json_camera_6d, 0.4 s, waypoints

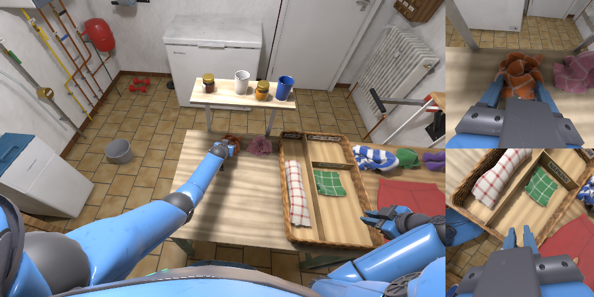R 496 236 660, -10 20 98, 73 -65 21, 18. L 27 -15 1033, 22 -19 96, 95 24 -18, 66. Base. Head 6 54. Camera 877, 0 -58 -81
{"right": {"position": [0.496, 0.236, 0.660], "rotation": [-0.677, -0.732, 0.076, 0.729, -0.653, 0.207], "gripper": 0.018}, "left": {"position": [0.027, -0.015, 1.033], "rotation": [0.199, -0.952, -0.232, 0.954, 0.242, -0.177], "gripper": 0.066}, "base": [0.000, 0.000, 0.000], "head": [0.100, 0.946]}

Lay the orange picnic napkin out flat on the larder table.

{"right": {"position": [0.496, 0.236, 0.660], "rotation": [-0.677, -0.732, 0.076, 0.729, -0.653, 0.206], "gripper": 0.018}, "left": {"position": [0.027, -0.015, 1.032], "rotation": [0.198, -0.954, -0.226, 0.954, 0.241, -0.178], "gripper": 0.060}, "base": [0.000, 0.000, 0.000], "head": [0.100, 0.946]}
